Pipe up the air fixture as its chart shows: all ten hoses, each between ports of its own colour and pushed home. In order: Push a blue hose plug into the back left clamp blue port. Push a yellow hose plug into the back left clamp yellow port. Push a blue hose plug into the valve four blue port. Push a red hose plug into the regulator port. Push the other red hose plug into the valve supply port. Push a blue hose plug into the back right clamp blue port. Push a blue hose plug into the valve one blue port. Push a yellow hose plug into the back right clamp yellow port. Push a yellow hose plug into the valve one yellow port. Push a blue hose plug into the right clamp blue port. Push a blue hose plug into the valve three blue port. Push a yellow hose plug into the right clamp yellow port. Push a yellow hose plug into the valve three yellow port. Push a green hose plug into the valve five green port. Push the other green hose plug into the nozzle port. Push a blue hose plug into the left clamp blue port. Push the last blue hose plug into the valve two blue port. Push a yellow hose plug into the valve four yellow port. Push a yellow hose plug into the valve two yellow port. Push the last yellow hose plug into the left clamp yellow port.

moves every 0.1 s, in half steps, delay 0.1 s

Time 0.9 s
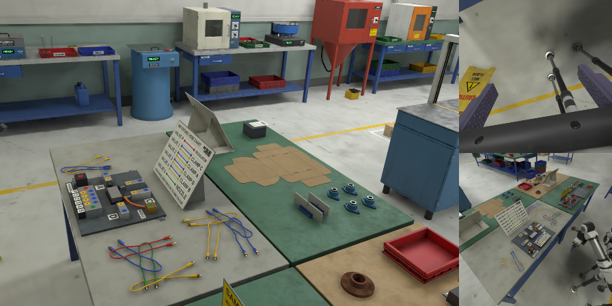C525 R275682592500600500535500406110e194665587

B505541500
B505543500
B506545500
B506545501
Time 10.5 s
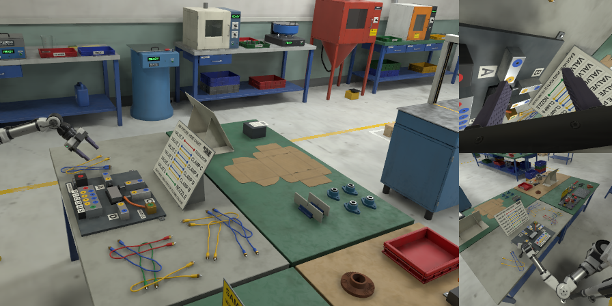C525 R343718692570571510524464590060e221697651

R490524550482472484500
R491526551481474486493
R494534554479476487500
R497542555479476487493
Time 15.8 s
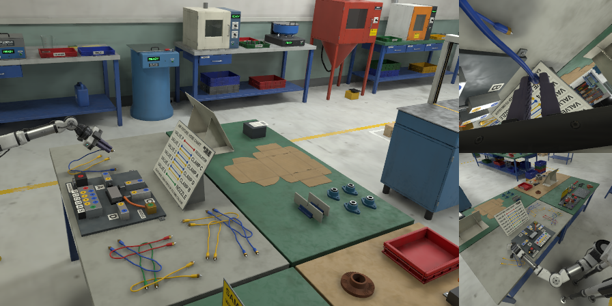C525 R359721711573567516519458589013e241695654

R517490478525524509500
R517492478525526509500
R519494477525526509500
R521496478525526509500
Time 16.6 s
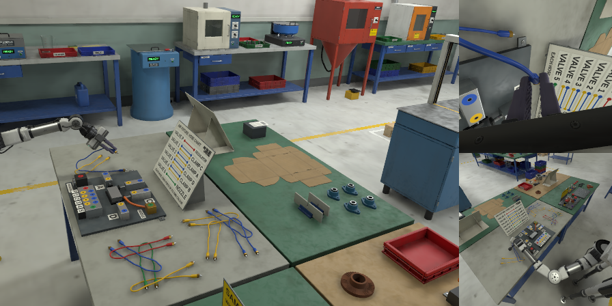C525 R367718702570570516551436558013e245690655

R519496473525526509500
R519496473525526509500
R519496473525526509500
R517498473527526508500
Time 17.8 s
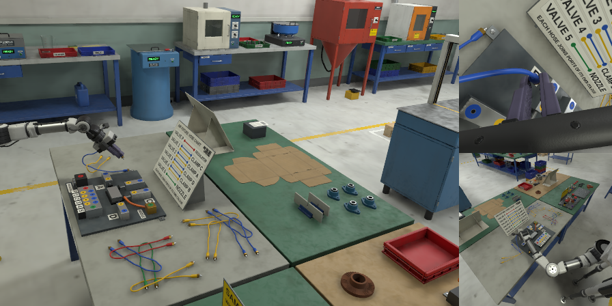C525 R379717686565574517576438483013e254681656

R522496474525528509500
R522498476524528510500
R525498477524526510500
R525500477524526510500
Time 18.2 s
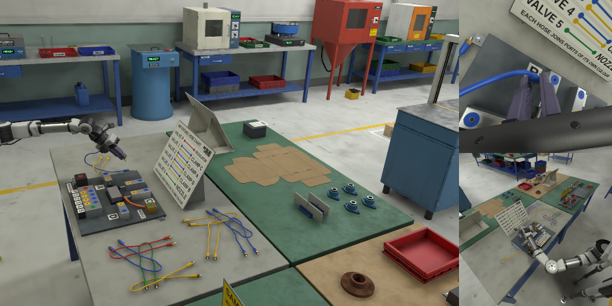C525 R385716680563576518574449456013e259678655

R523500477525528509500
R523500477525528509500e522482495
R523506477524528510500e524482495
R525510477524528510500
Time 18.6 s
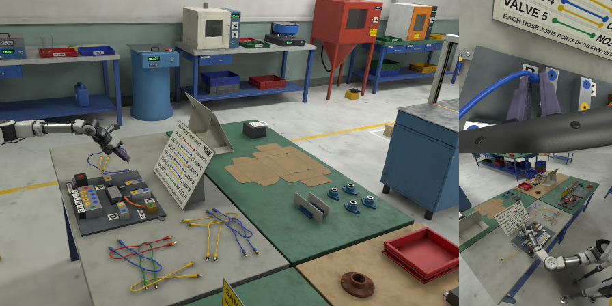C525 R389716676562576519567462437013e264675654

R528516478524528510500
R528518480524528510500
R528522480524528510500
R529524477524528510500
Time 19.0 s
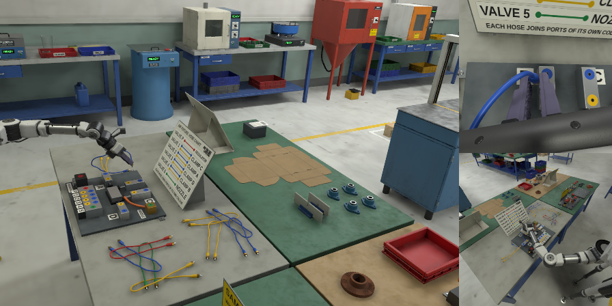C525 R395720671560578520553480418013e270675652

R528524480524528510500
R527524482523526508500
R521522489518522508500e526498489
R517518493513516505500e520496492
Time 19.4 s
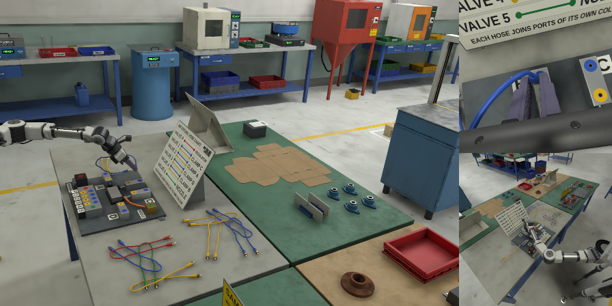C525 R400724668559578521540495408013e276675650

hold
R502504499503502501500
R500498500
hold
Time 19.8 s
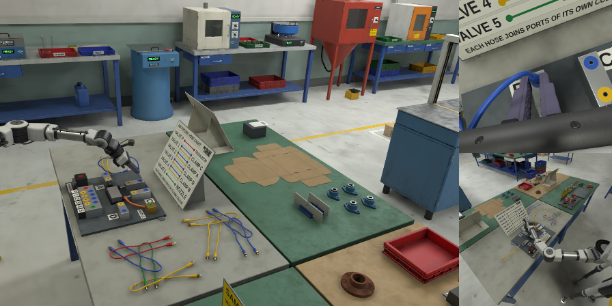C525 R402726667558579521535500406013e278674650

hold
R501506502
R501514502
R503524503
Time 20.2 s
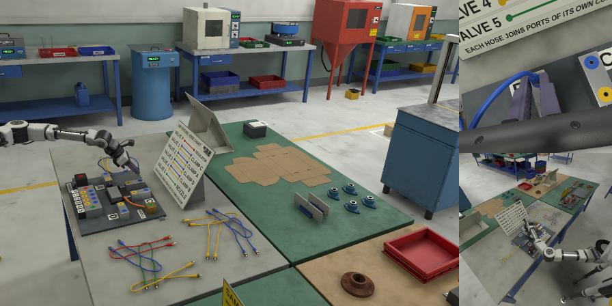C525 R402727667558579521535500406013e278675649

R505530502
R504528500
R503520501
hold
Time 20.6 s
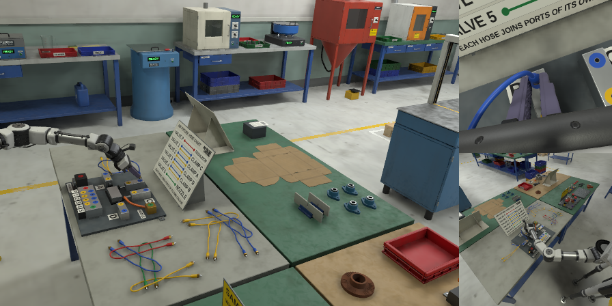C525 R403733668558579521535500406013e279678649

hold
hold
R500502500
R501502502
R501506502
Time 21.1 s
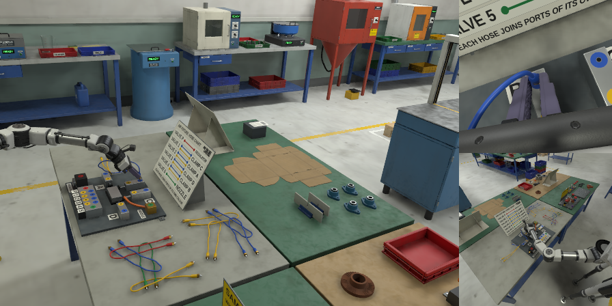C525 R403733668558579521535500406013e279679649

R501506502
R500508500
R498508501
R500510500
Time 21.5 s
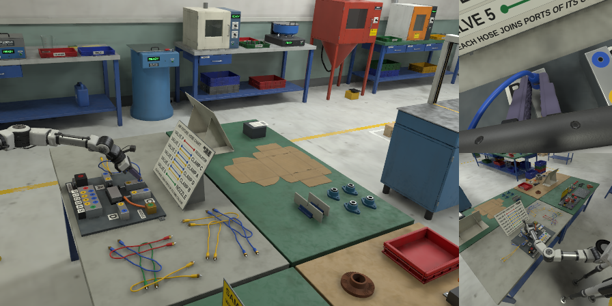C525 R403734668559578521535500406013e279680649

R500512500
R500512500
R500514500
R498516501
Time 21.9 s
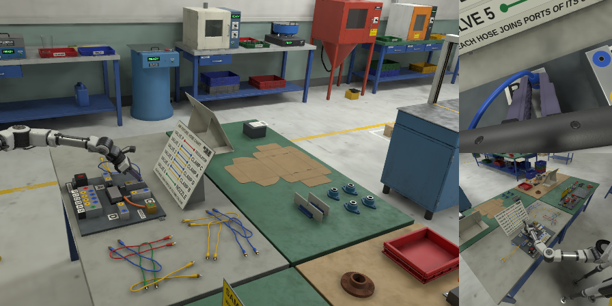C525 R403735668559578522535500406013e279680649

hold
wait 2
R500516500
R500518500
R500520500
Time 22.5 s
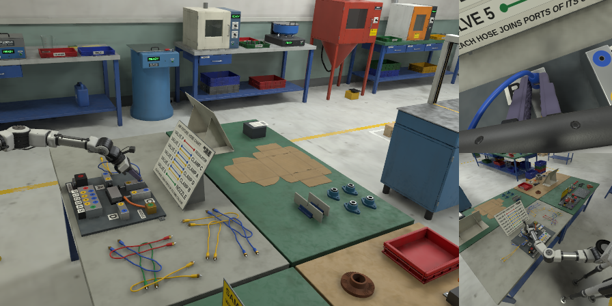C525 R403735668559578522535500406013e279681649

R500520500
R500518500
hold
R500518500
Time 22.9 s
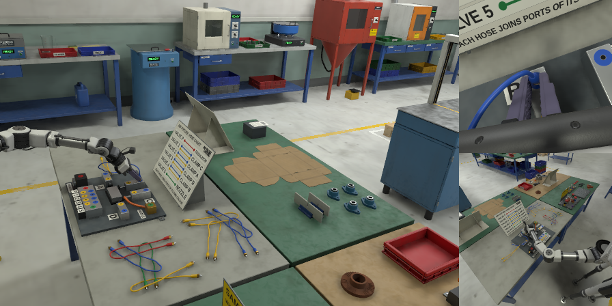C525 R403736668559578522535500406013e279681649

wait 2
R500520500
Re506500498
R500522500
R500524500
hold
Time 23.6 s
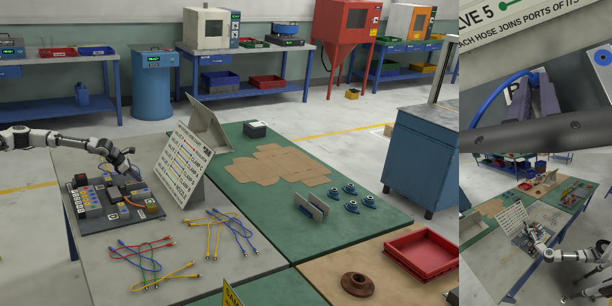C525 R403736668560577522535500406013e279681649

hold
R500518500
R500512500
R500506500
R499500498
R499498498
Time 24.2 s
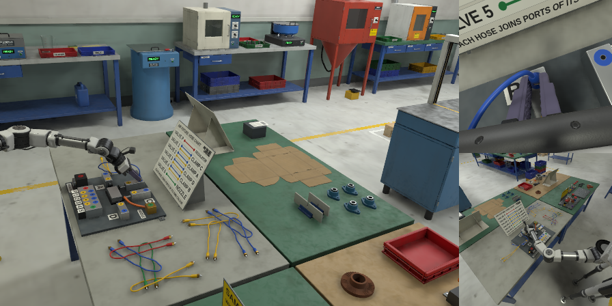C525 R403736668559578522535500406013e279680649

R499494498
hold
hold
R497498499
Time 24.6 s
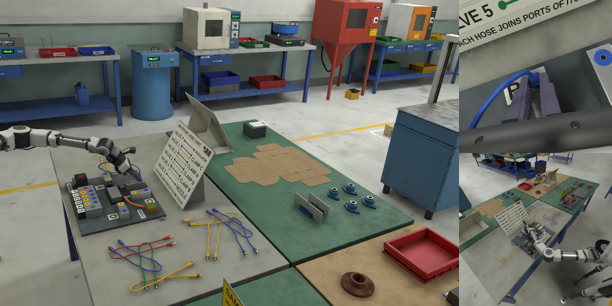C525 R403736668558578522535500406013e279680648

R498500501500500500515
R498500501500500500513
hold
hold
hold
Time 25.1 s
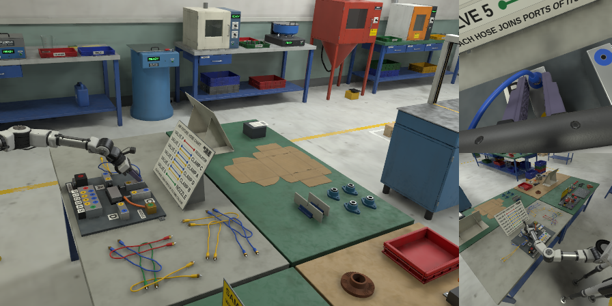C525 R403736668558578522535500406026e279680649

hold
R499498498
R492488497
R482476494
R471458493e468472516
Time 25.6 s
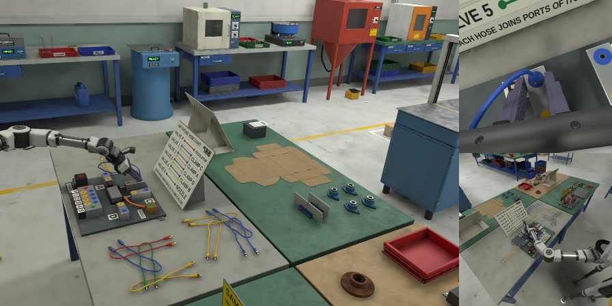C525 R402735668558578522535500406026e277679649

R468448490e466464516
R468440490e465462515
R469440489
R477448492
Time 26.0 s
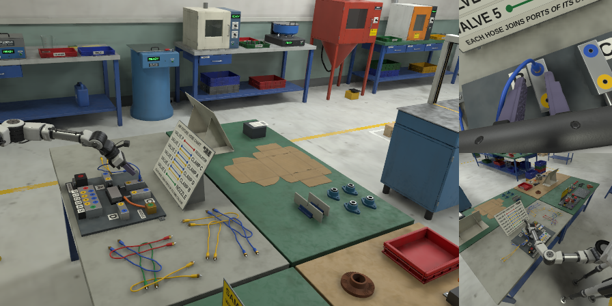C525 R396724666558578522535500406026e270672652

R485464495
R495482498
hold
hold
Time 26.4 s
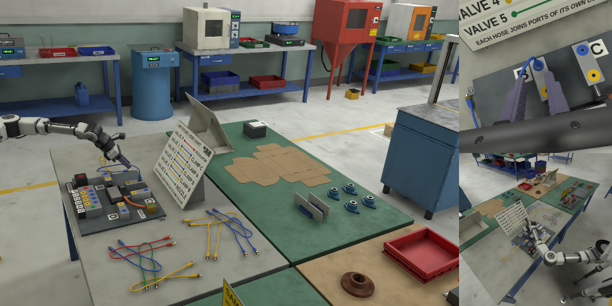C525 R393717665558579522535500406026e268670653

hold
R487490505505506502500
R470478512513510505500
R453464524522514506500e456460509
R445458529527516508500
